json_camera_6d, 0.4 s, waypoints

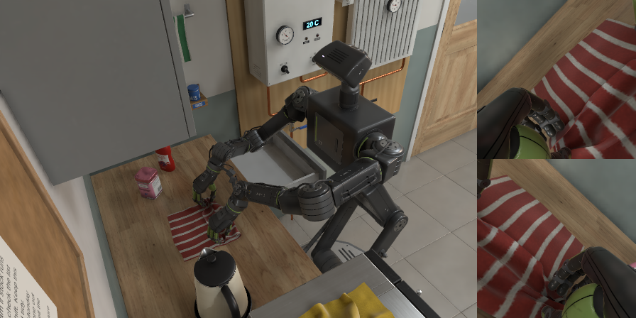R -126 172 1509, 10 77 63, -86 38 -33, 21, tips 15 29 124, 21 65 126, 5 65 125, -13 60 122, -27 62 109. L -62 277 1367, 10 78 62, 96 -25 16, 22, tips 15 -28 124, 21 -66 125, 4 -65 125, -12 -61 121, -28 -62 110. Base. Camera 2002, -9 -78 -62
{"right": {"position": [-0.126, 0.172, 1.509], "rotation": [0.497, 0.504, -0.707, -0.862, 0.384, -0.332], "gripper": 0.021, "thumb": [0.015, 0.029, 0.124], "index": [0.021, 0.065, 0.126], "middle": [0.005, 0.065, 0.125], "ring": [-0.013, 0.060, 0.122], "little": [-0.027, 0.062, 0.109]}, "left": {"position": [-0.062, 0.277, 1.367], "rotation": [-0.276, -0.578, 0.768, 0.956, -0.246, 0.158], "gripper": 0.022, "thumb": [0.015, -0.028, 0.124], "index": [0.021, -0.066, 0.125], "middle": [0.004, -0.065, 0.125], "ring": [-0.012, -0.061, 0.121], "little": [-0.028, -0.062, 0.110]}, "base": [0.000, 0.000, 0.000]}

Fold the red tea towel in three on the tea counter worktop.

{"right": {"position": [-0.094, 0.119, 1.490], "rotation": [0.496, 0.504, -0.707, -0.862, 0.383, -0.332], "gripper": 0.054, "thumb": [0.015, 0.011, 0.124], "index": [0.021, 0.082, 0.125], "middle": [0.004, 0.082, 0.125], "ring": [-0.013, 0.081, 0.122], "little": [-0.029, 0.084, 0.110]}, "left": {"position": [-0.030, 0.224, 1.348], "rotation": [-0.276, -0.578, 0.768, 0.956, -0.246, 0.158], "gripper": 0.056, "thumb": [0.015, -0.011, 0.125], "index": [0.021, -0.082, 0.125], "middle": [0.004, -0.082, 0.125], "ring": [-0.012, -0.083, 0.121], "little": [-0.027, -0.084, 0.109]}, "base": [0.000, 0.000, 0.000]}
